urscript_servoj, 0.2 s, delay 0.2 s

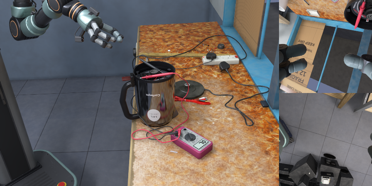R joints 48 8 73 21 -111 29, 652 -246 347, 16 23 -96, 90 -43 5, 126, tips 0 -75 146, 12 74 147, -12 74 147. L joints -7 -10 130 -21 -64 -64, 538 271 338, 83 25 -51, -42 87 -26, 50, tips 0 34 131, 12 -33 132, -12 -33 132. Torso joints 829. Camera 1245 -283 704, -63 57 -53, 69 72 -6
servoj([0.8355, 0.1405, 1.2722, 0.3681, -1.9430, 0.5023]) # right
rq_move(0) # right
set_thumb([0.000, -0.075, 0.146]) # right
set_index([0.012, 0.074, 0.147]) # right
set_middle([-0.012, 0.074, 0.147]) # right
servoj([-0.1192, -0.1792, 2.2754, -0.3616, -1.1117, -1.1159]) # left
rq_move(154) # left
set_thumb([0.000, 0.034, 0.131]) # left
set_index([0.012, -0.033, 0.132]) # left
set_middle([-0.012, -0.033, 0.132]) # left
set_torso([0.829])

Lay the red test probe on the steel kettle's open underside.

halt
